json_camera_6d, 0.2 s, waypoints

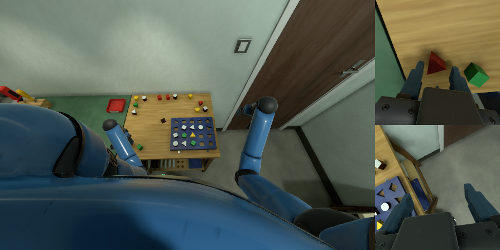R 349 -60 733, 11 8 99, 97 22 -13, 94. L -411 114 864, 0 49 87, 96 25 -14, 48. Base. Camera 1636, 0 -50 -87
{"right": {"position": [0.349, -0.060, 0.733], "rotation": [0.229, -0.972, 0.057, 0.967, 0.220, -0.131], "gripper": 0.094}, "left": {"position": [-0.411, 0.114, 0.864], "rotation": [0.290, -0.833, 0.472, 0.957, 0.252, -0.145], "gripper": 0.048}, "base": [0.000, 0.000, 0.000]}

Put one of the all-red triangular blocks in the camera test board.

{"right": {"position": [0.349, -0.060, 0.733], "rotation": [0.229, -0.972, 0.057, 0.967, 0.220, -0.131], "gripper": 0.094}, "left": {"position": [-0.410, 0.120, 0.880], "rotation": [0.297, -0.832, 0.469, 0.955, 0.258, -0.147], "gripper": 0.048}, "base": [0.000, 0.000, 0.000]}
